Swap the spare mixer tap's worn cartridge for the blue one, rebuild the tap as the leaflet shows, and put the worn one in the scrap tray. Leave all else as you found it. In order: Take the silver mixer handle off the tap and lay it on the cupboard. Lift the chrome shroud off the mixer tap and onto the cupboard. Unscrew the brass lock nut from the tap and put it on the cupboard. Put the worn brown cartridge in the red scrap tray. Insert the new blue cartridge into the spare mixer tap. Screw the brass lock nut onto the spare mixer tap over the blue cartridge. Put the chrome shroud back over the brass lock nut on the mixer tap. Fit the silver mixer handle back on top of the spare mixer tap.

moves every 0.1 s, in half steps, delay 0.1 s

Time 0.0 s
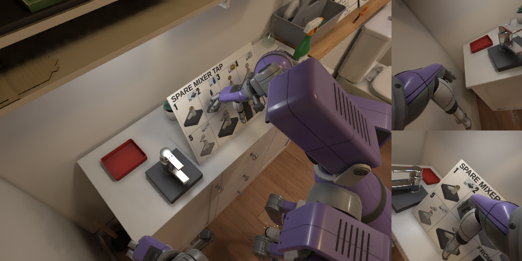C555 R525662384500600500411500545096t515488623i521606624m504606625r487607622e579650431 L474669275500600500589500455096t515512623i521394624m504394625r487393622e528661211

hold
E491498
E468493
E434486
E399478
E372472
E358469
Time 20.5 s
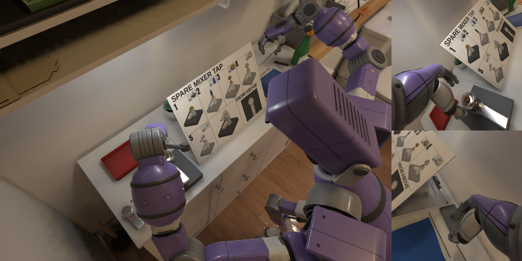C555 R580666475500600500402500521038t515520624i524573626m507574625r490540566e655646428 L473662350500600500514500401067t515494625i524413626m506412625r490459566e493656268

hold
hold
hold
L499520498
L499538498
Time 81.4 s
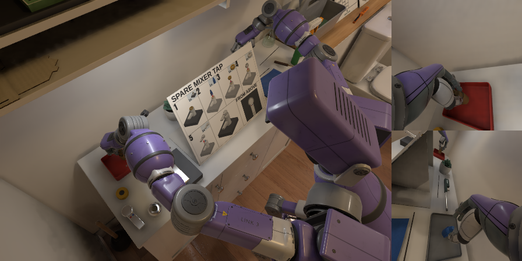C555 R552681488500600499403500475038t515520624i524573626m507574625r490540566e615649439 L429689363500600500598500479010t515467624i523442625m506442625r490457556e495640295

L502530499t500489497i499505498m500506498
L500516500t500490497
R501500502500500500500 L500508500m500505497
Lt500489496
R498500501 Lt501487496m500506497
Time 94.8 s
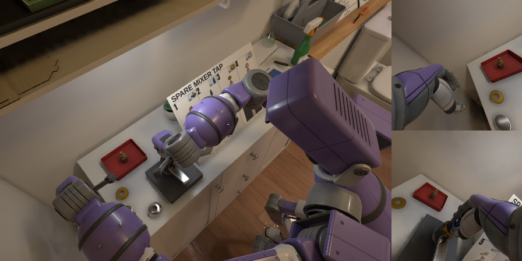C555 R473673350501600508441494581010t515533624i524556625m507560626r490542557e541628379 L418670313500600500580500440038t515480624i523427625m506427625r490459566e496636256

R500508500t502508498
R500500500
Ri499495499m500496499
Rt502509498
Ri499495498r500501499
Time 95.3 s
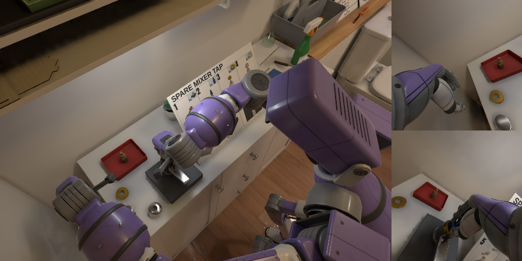C555 R473673350501600508441494581010t515533625i524556626m507560626r490542557e541628379 L418670313500600500580500440038t515480624i523427625m506427625r490459566e496636256

hold
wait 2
R500502500500502500500t501504499i499498499m500498499
Rt500499500i500500501m500501500
R500500500500502500500i500501500
Rt500498500i500501500m500502500
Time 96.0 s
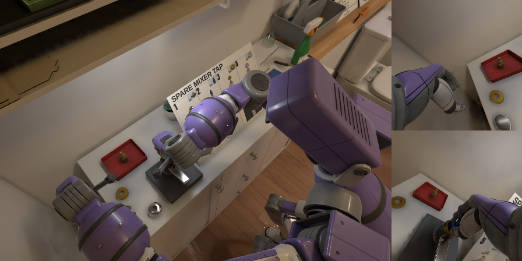C555 R473673350501600508442494581012t515531625i524557626m507561626r490543556e541628378 L418670313500600500580500440038t515480624i523427625m506427625r490459566e496636256

R500498500500502500500t500498500i500502499m500502500
Rt500497500i500504500m500504500
R500498500500502500500t500492500i500511500m500508500r500498504
Rt500490499i500514500m500511499r500499505
Rr500499505
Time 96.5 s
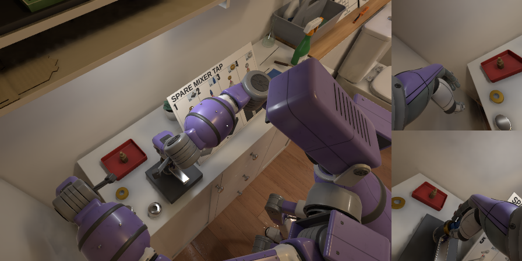C555 R473673350501600508443494582033t515522624i524570625m507571625r490542560e541628378 L418670313500600500580500440038t515480624i523427625m506427625r490459566e496636256

Rt500496500m499504500r500499506
hold
R500492500r500499504 Lt500506500i500494500m500494500
R500478500501500502500 Lt500509500i500491500m500491500
R500458500499500504500
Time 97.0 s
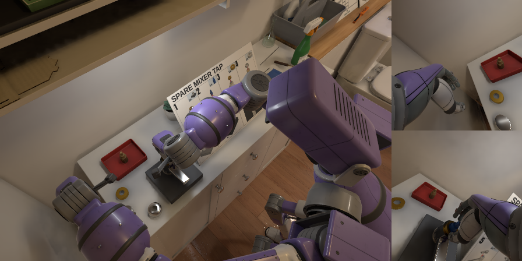C555 R473671350501600508443494582038t515520625i524573625m506573626r490541565e541627378 L418670313500600500580500440047t515484624i523422625m506422625r490459566e496636256

R500442500497500505500
R510428506495498505500 L506502507500492500500
R525422514495492504500 L515508517500480500500
R549432526496484501500e538460562 L524512525500468500500
R575458539496476499500e551470594 L528514527500462500500
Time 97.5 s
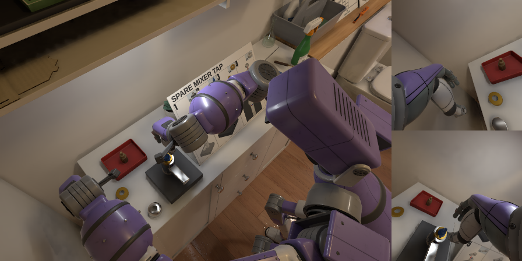C555 R477654352497600505439494579038t515520625i524573625m506573626r490541566e546619384 L420671316500600500587500450056t515488624i523418625m506418625r490459566e496636255

R593480551495470497500e564486615 L529516529500460500500
R597490556497466497500e570500615 L527518530500460500500
R595494558496468495500e576506607 L525520528500460500500
R592496559496470495500 L521522523500460500500
R591498566499472496500 L521524521500460500500
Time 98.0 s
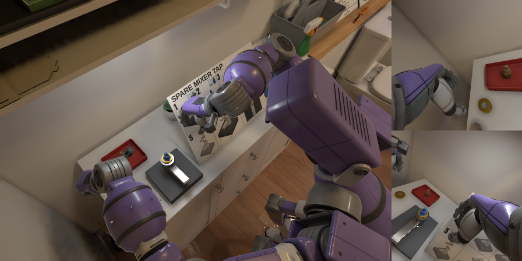C555 R501651366497600501420497560038t515520625i524573625m506573626r490541566e564618412 L426676323499600500599501483056t515489624i523418625m506418625r490459566e496634258

R588500571499474496500 L521526521500460500500
R584502570499478496500 L518534520500462500500
R576504564499480496500 L518550520499468498500
R566506556499482496500e589526550 L515560517499474498500e491514526
R558504550499482496500e584522539 L511560509500480500500e493516519
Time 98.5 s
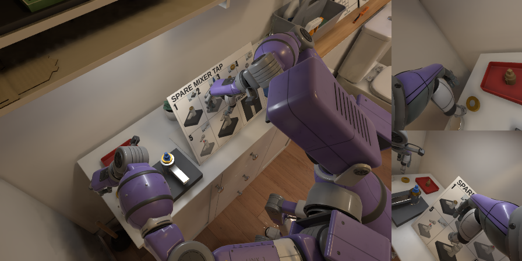C555 R521651383499600500410499543038t515520625i524573625m506573626r490541566e587626430 L431686328500600500599500514056t515489624i523418625m506418625r490459566e494636265

R549502542499486498500 L505548505500486500500e496512516
R542502538499488498500 L502540501500488500500e497516511
R533502530499490498500 L501524502
R525500524499492498500 L500510500
R516500514
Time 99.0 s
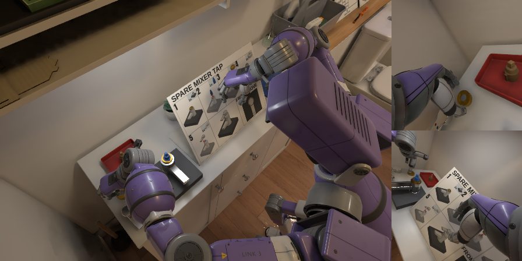C555 R531651392500600500406500533038t515520625i524573625m506573626r490541566e602630436 L432695329500600500597500522056t515489624i523418625m506418625r490459566e493639268

R508500508500498500500
L500500500
hold
hold
L498516501
L496530501
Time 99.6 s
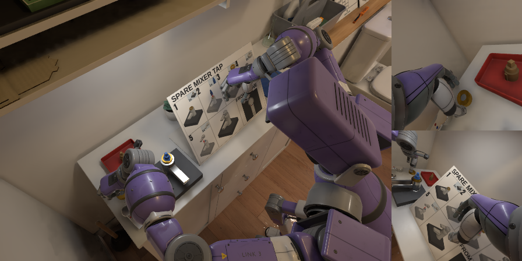C555 R532651393500600500405500532038t515520625i524573625m506573626r490541566e604631436 L432697328500600500598500522056t515489624i523418625m506418625r490459566e493640268

L496534501
L498526501
L500516500
hold
hold
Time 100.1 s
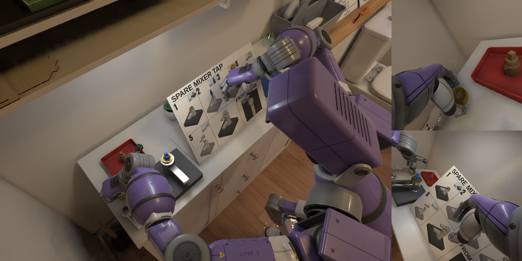C555 R532651393500600500405500533038t515520625i524573625m506573626r490541566e604631436 L431701329500600500598500522056t515488624i523418625m506418625r490459566e493643268

Lt500496500i500503500m500502500
Lt500490500i500508500m500508500
Lt500488500i500511500m500512500
Lt500496500i500502500m500501500
Lt501485497i500507499m500505499r500500498
Lt503471491i499514497m500511496r500500497
Lt504462486i498520495m500518494
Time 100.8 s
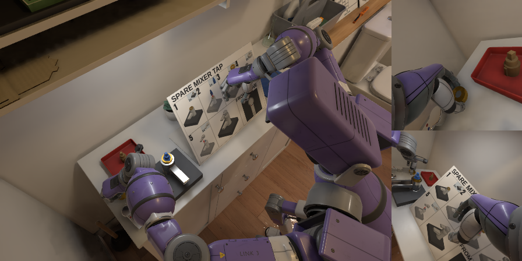C555 R532651393500600500405500533038t515520625i524573625m506573626r490541566e604631436 L431701329500600500598500522037t515477624i524425625m506425625r490459565e493643268

Lt504466487r500500497
Lt504467488i497521495m499517495r500500497
Lt504471490i497519496m499515496
Lt503474492i498516497m500513497r500500497
L500498500t502480494i498512497m501509497
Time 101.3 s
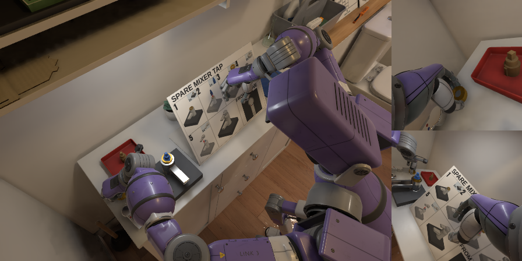C555 R532651393500600500405500533038t515520625i524573625m506573626r490541566e604631436 L431701329500600500598500522034t515476624i524427625m505427625r490459560e493643268

L500484500500498500500t502483496i499510498m501507498r500499497
L501466502t502487497i499509498m500506498
L501444502500498500500t502488498m500505499
L500426500500498500500r500499499e503464503
L500408500500496500500t501485497m500506499e507454504
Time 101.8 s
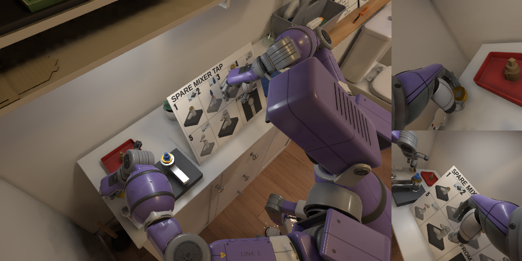C555 R532651393500600500405500533038t515520625i524573625m506573626r490541566e604631436 L431693329500600500597500524036t515478624i524427625m506427625r490458557e493638268

L502394499500496500500t502483496i498509498m500506498r499499499e508450508
L510388506500496500500e510448514
L522394512499496498500e511454518
L544404525500492500500i499510498e512454521
L567424533500490500500t502482495m501507498e513456523
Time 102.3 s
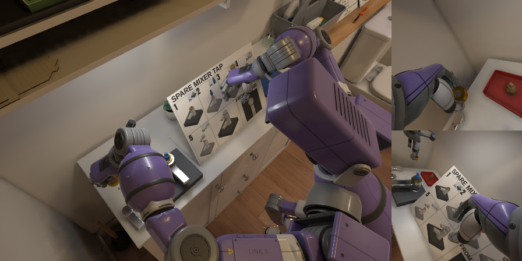C555 R532651393500600500405500533038t515520625i524573625m506573626r490541566e603631436 L434666330500600501596500527036t515478624i524427625m506427625r489457556e496626271

L587448544498488501500t502481495e513464525
L596474548499488498500e511472530
L595492548499488498500i498511498m500507498
L592498545500488500500
L582502539500490500500
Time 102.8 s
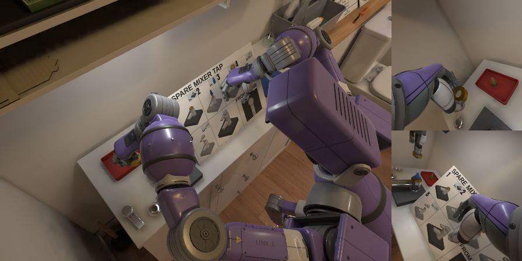C555 R532651393500600500405500533038t515520625i524573625m506573626r490541566e603631436 L456657342500600500593500537035t515477624i524427625m506427625r489457556e498619279

L570506534499492498500
L556514530499494498500
L544520523499494498500
L529524513e501502512
L514524506
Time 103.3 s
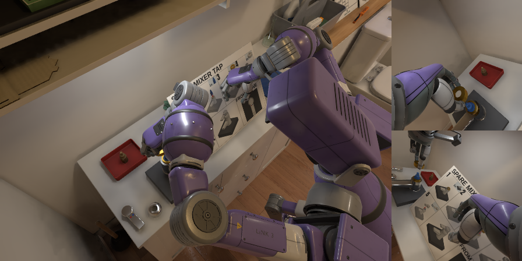C555 R532651393500600500405500533038t515520625i524573625m506573626r490541566e603631436 L472660349500600500590500543035t515477624i524427625m506427625r489457556e499619285

L505516503
L501508502
hold
hold
hold
L504502499499500502500
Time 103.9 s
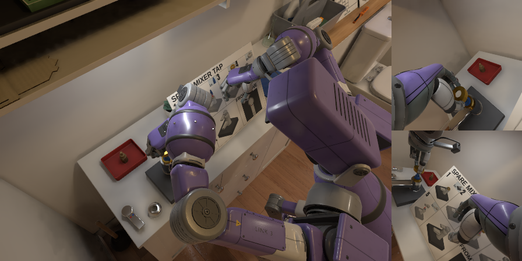C555 R532651393500600500405500533038t515520625i524573625m506573626r490541566e603631436 L473663350500600500590500543035t515477624i524427625m506427625r489457556e499620286

L506504498497500505500
L504508499497500505500
L502510499
L500514500
L500512500
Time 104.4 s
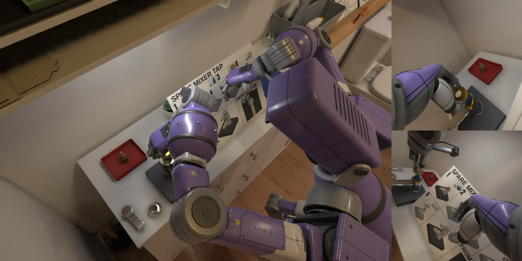C555 R532651393500600500405500533038t515520625i524573625m506573626r490541566e603631436 L473665350497600499590503543035t515477624i524427625m506427625r489457556e499621286

L500512500
L500512500
L500512500
L500512500
L500512500
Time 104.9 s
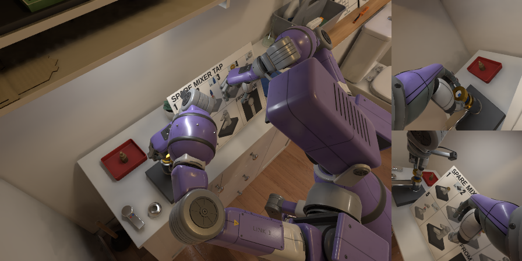C555 R532651393500600500405500533038t515520625i524573625m506573626r490541566e603631436 L473668350498600499590503543035t515477624i524427625m506427625r489457556e498622286

L500512500
L500512500
L500512500e500500500
L500512500e502494499
L501510502e502494501
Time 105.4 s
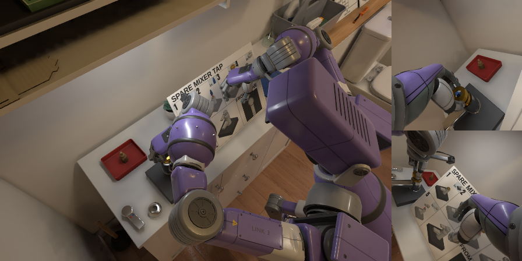C555 R532651393500600500405500533038t515520625i524573625m506573626r490541566e603631436 L473671350498600499590503543035t515477624i524427625m506427625r489457556e498623286

L500510500e502494501
L500512500e501496498
L500516500e500500500
L500500500e500500500
Le499502498
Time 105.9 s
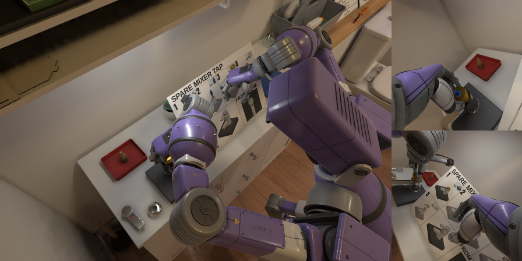C555 R532651393500600500405500533038t515520625i524573625m506573626r490541566e604631436 L473673350498600499590503543035t515477624i524427625m506427625r489457556e498622286

hold
L500498500
hold
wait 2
Lt502481495i498512497
L502496499502500501500
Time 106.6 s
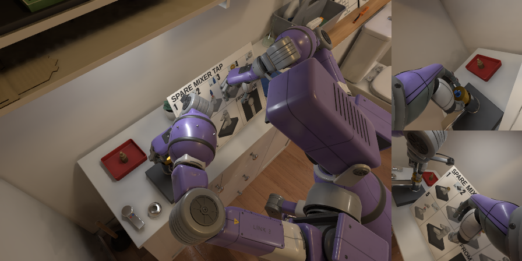C555 R532651393500600500405500533038t515520625i524573625m506573626r490541566e603631436 L473672350498600499590503543035t515477624i524427625m506427625r489457556e498622286

L504494499503500503500
L502500499
L500508500t502479495m500508498
L500512500i498513498
L500512500
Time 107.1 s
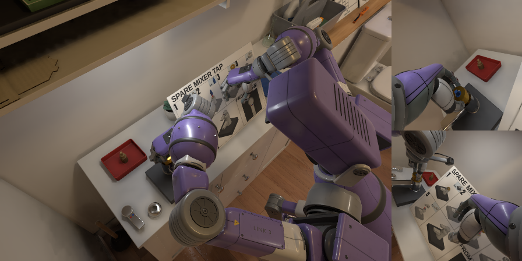C555 R532651393500600500405500533038t515520625i524573625m506573626r490541566e603631436 L473673350496600500590504543035t515477624i524427625m506427625r489457556e498622285

L500512500t502480495
Lt502482495i498512497
Lt502483496i498511497m500507498
Lt502485496m500506498
Lt502485497i498510498
L499502498500502500500t502483496i498511498m500507498
L499502498499512496500t502481496i498512498
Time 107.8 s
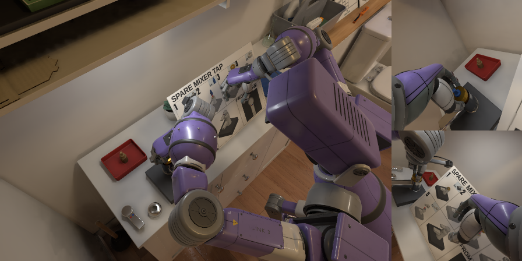C555 R532651393500600500405500533038t515520625i524573625m506573626r490541566e603631436 L473674350496600500590504543035t515477624i524427625m506427625r489457556e498623285

L498504499500528492500t502480495i498512497m500508498
L496504501500546494500
L496506501499562498500t501481495m501507498
L498506501500582500500e494512427
L498506501499596498500
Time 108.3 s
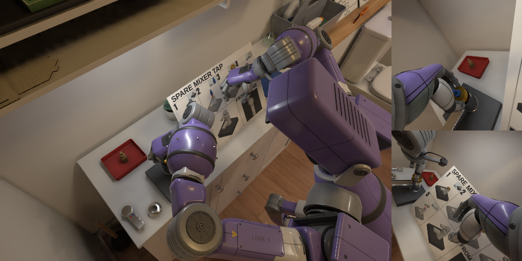C555 R532651393500600500405500533038t515520625i524573625m506573626r490541566e603631436 L473674350499600500600501508035t515478624i523428625m506428624r489457556e496625274

L498506501499602498500t502479495i499511498e498526413
L500506500500602500500
L500506500502602499500
L500506500501602498500e502532449
L500506500500604500500
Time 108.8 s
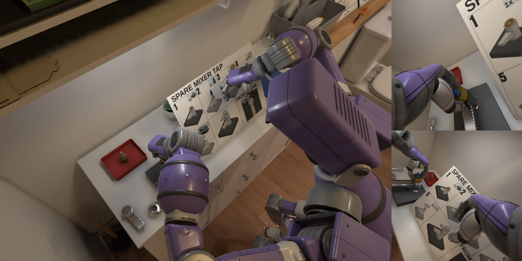C555 R532651393500600500405500533038t515520625i524573625m506573626r490541566e604631436 L473674350500600500570500428035t515478624i524427625m506428624r489457556e497632256

L500506500500602500500
L500506500499602498500
L500506500499604498500
L501506502500604500500
L502506501500594500500
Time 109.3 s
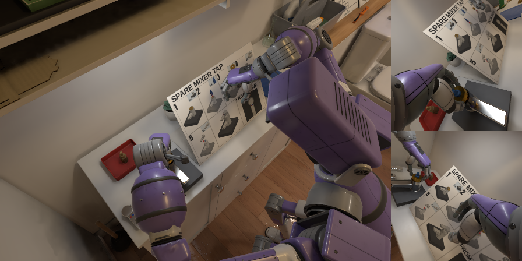C555 R532651393500600500405500533038t515520625i524573625m506573626r490541566e604631436 L473674350499600500488500401035t515477624i524427625m506427624r489457556e494641261

L502504501499560498500e494508545
L502504499499522498500
hold
Lt502481495
Lt502487497i499508499m500505499
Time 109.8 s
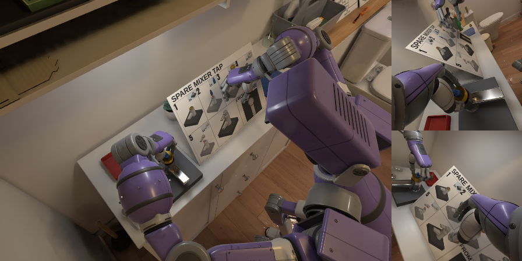C555 R532651393500600500405500533038t515520625i524573625m506573626r490541566e603631436 L473674350500600501455500411036t514478624i524427625m506427625r489457556e493642267

Lt501496500i500502500m500502500
L500504500498498501500t500501500i500499500m500499500
L500502500t500501500i500499500m500499500
L500502500500494500500t500501500i500498500m500498500
L498500501500488500500t500502500i500498500m500497500
L498500501500474500500t500507500i500494500m500494500r500501502
L500500500500440500500t501507500r500501505
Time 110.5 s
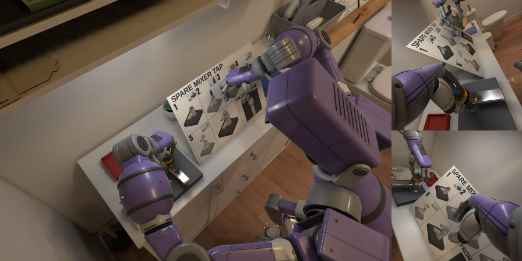C555 R532651393500600500405500533038t515520625i524573625m506573626r490541566e603631436 L472675350500600500464500407044t514482624i524423625m506423625r489458556e493641265

L500500500500408500500t501505500i500497500m500498500r501503506e513474442
L501498498500396500500t501501500r501502506
L502498499502396499500r501501505
L501502502502398499500e510458493
L501500502502396499500r500500502
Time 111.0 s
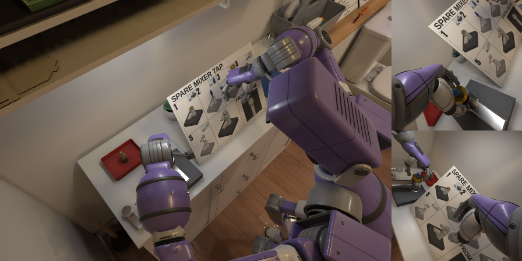C555 R532651393500600500405500533038t515520625i524573625m506573626r490541566e604631436 L472675350500600499539499408051t515486624i524420625m506421625r490460564e497633255

L501498502500396500500m500499500
L500498500501390502500
L499498502501388502500e500460583
L501500502500388500500
L501498502498386501500
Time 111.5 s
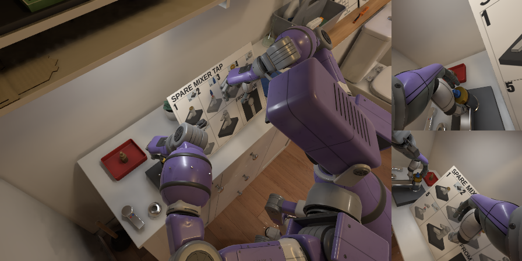C555 R532651393500600500405500533038t515520625i524573625m506573626r490541566e603631436 L472675350500600501598500478051t515486624i524420625m506420625r490460565e497624270

L500500500498388499500e509486606
L502500499498418501500
L502500499498462501500
L502502499
hold
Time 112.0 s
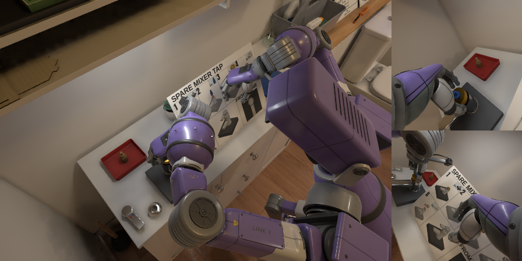C555 R532651393500600500405500533038t515520625i524573625m506573626r490541566e603631436 L472674350499600501590500543051t515486624i524420625m506420625r490460565e498622285

hold
hold
Lt500496500i500504500m500503500
Lt500495500i500505500m500504500
Lt500495500i500505500m500504500
Lt500496500i500505500m500504501
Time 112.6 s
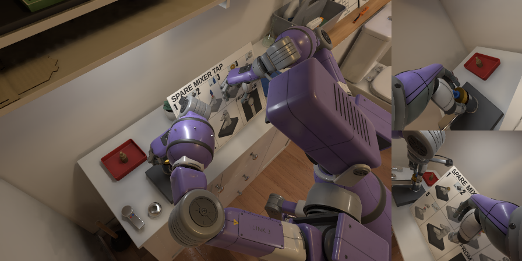C555 R532651393500600500405500533038t515520625i524573625m506573626r490541566e603631436 L473675350500600500590500543043t515482625i524425625m506424625r490460565e498622285

Lt500501500i500505500m500504501
Lm500504500
Lt500494499i499501500m500501499
Lt501483497i499506499m500506498r500499498
Lt501483497r500500497
hold
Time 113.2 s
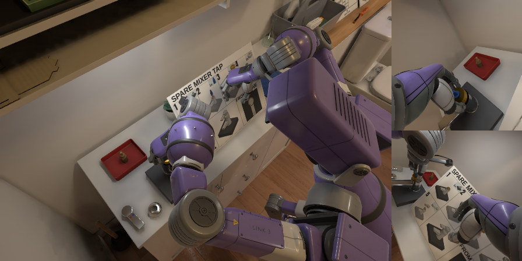C555 R532651393500600500405500533038t515520625i524573625m506573626r490541566e603631436 L473675350500600500591500543036t515480624i524429625m506428625r490460564e498622285

L499500498500512500500t501485497i499507498r500500497
L499502498500554500500t501484497m500505499r500500497
L498502499500594500500t500483496m500506498e492504413
L499502498500614500500t500482496r500500497
L499502498500620500500i499507499
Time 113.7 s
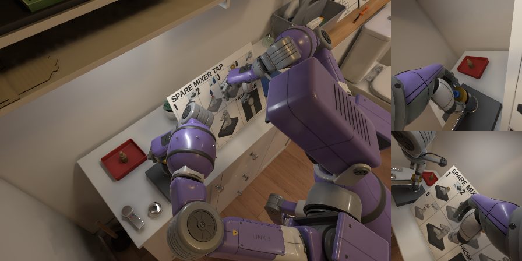C555 R532651393500600500405500532038t515520625i524573625m506573626r490541566e604631436 L473675350500600500600500500036t516480624i523430625m506429624r490460560e497624272

L499502498500618500500r500499497e500534404
L498502499500618500500t499483497
L498502499502612499500t498484497
L498502499502604499500t498485497m500505499r500499499
L498502499502602499500t498486497i500507498
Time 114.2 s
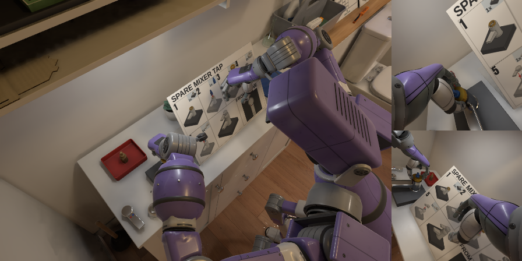C555 R532651393500600500405500533038t515520625i524573625m506573626r490541566e604631436 L473675350500600500554500416036t517479624i523429625m506429624r490459557e497633255

L496502499500604500500t498487498m500504499r499498499
L496502499500606500500t498488498i499506499
L496502499499612498500t498489498i499506499
L498502499501590498500
L498502501502546499500t497490498i499508499
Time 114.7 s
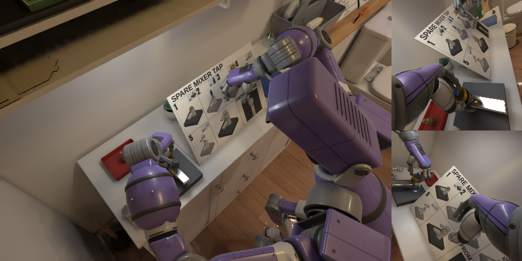C555 R532651393500600500405500533038t515520625i524573625m506573626r490541566e603631436 L473675350500600499464499407036t517479624i524428625m507427625r489457556e493642266

Li499507499
L498500501500502500500
hold
Lt498491498
Lt499496499i500503499m500502499
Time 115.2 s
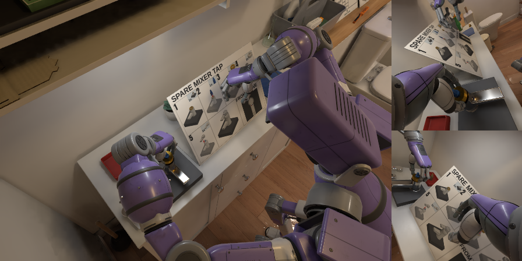C555 R532651393500600500405500533038t515520625i524573625m506573626r490541566e603631436 L473675350500600500454500411036t516479624i524428625m507427625r489457556e493642267

L496500501500498500500t500501500i500499500m500499500
L496500501500496500500
L498500501500496500500t500501500i500498500m500498500
L500502500500492500500t499502500i500498500m500498500
L500500500500484500500t499503500i500497500m500497500
L500500500500456500500t499506500i499494500m500495500r500502504
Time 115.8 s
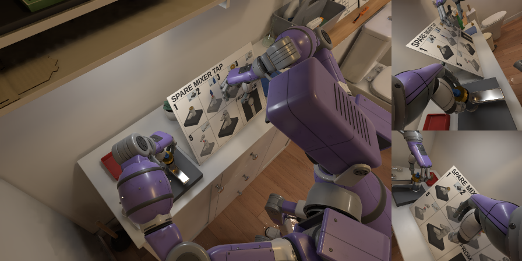C555 R532651393500600500405500533038t515520625i524573625m506573626r490541566e603631436 L473675350500600500461500408042t516482624i524425626m507424625r489457556e493642266

L500500500500422500500i499495500r500501505
L502500499500400500500r500501505
L502498499501396502500t500501500r501501506e513464457
L501498502502396501500
L501498502502394499500r500501504e508456500
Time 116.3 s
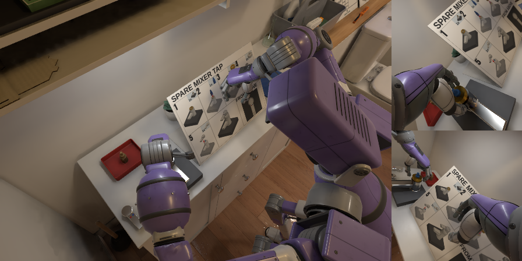C555 R532651393500600500405500533038t515520625i524573625m506573626r490541566e604631436 L472675350499600499539500408052t515486624i523420625m507420625r490459564e496636255

L501500502502394499500
L501498502500390500500
L501500502500386500500e497464571
L500500500500386500500
L498500501498388501500e503474599
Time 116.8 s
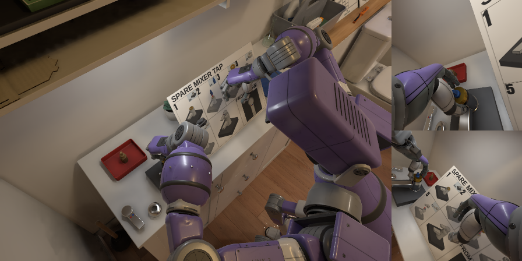C555 R532651393500600500405500533038t515520625i524573625m506573626r490541566e603631436 L473675350500600501598500480052t515486624i523420625m507420625r490460566e496627268

L501498502498388501500
L502500501498404501500e511486590
L502502501498444501500i500501500
L502500499
hold
